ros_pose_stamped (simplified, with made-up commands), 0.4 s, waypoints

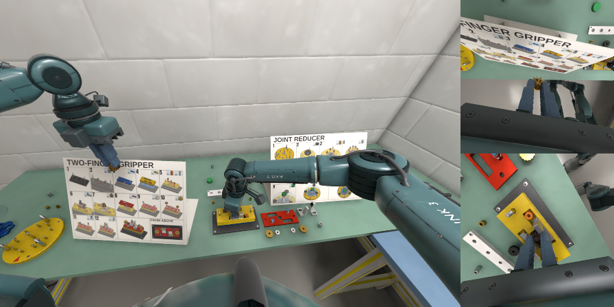R 435 17 73, 0 0 -100, -98 22 0, 13. L 393 349 329, 0 0 -100, -1 -100 0, 12. Base. Head 5 38. Camera 115 8 596, 78 7 -62, 9 -100 0
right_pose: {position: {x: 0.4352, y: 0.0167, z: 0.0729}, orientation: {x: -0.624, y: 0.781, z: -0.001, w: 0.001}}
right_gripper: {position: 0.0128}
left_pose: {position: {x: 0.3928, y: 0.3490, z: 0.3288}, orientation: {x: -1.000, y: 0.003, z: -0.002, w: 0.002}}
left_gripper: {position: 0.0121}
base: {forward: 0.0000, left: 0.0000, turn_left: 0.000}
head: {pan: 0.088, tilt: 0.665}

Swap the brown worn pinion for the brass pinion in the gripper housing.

right_pose: {position: {x: 0.4355, y: 0.0116, z: 0.1384}, orientation: {x: -0.634, y: 0.773, z: -0.001, w: 0.001}}
right_gripper: {position: 0.0000}
left_pose: {position: {x: 0.3926, y: 0.3490, z: 0.3290}, orientation: {x: -1.000, y: 0.003, z: -0.002, w: 0.002}}
left_gripper: {position: 0.0002}
base: {forward: 0.0001, left: 0.0001, turn_left: 0.000}
